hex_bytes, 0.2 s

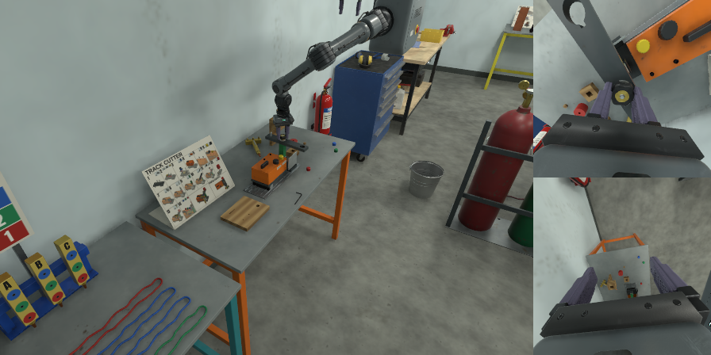R 488 352 2229, 0 100 0, 84 0 -55, 94. L 75 863 1637, 0 100 1, -97 0 -26, 36. Base. Camera 1079, -1 57 82, 100 1 0

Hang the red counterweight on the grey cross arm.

8008008008008008000008007FC80181381ACF0A83800800800
